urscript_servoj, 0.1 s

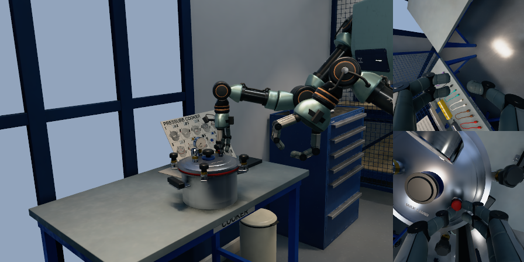R joints 34 -3 69 -3 -103 111, 590 -213 200, 0 0 -100, -34 -94 0, 9, tips 0 -14 146, 12 13 146, -12 12 147. L joints -12 28 141 19 -90 21, 438 282 317, 58 0 -81, -81 0 -58, 25, tips 0 22 130, 12 -20 131, -12 -20 130. Torso joints 942. Base. Camera 598 1138 556, 7 -98 -20, -100 -6 -4
servoj([0.5939, -0.0542, 1.2063, -0.0499, -1.8000, 1.9342]) # right
rq_move(236) # right
set_thumb([0.000, -0.014, 0.146]) # right
set_index([0.012, 0.013, 0.146]) # right
set_middle([-0.012, 0.012, 0.147]) # right
servoj([-0.2049, 0.4864, 2.4624, 0.3245, -1.5737, 0.3704]) # left
rq_move(205) # left
set_thumb([0.000, 0.022, 0.130]) # left
set_index([0.012, -0.020, 0.131]) # left
set_middle([-0.012, -0.020, 0.130]) # left
set_torso([0.942])
set_base([0.000, 0.000, 0.0000])

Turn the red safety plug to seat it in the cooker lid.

servoj([0.5956, -0.0536, 1.2038, -0.0493, -1.7985, 1.9348]) # right
rq_move(240) # right
set_thumb([0.000, -0.013, 0.145]) # right
set_index([0.012, 0.011, 0.147]) # right
servoj([-0.2037, 0.4838, 2.4616, 0.3233, -1.5748, 0.3681]) # left
set_index([0.012, -0.021, 0.130]) # left
set_base([0.000, 0.000, -0.0001])
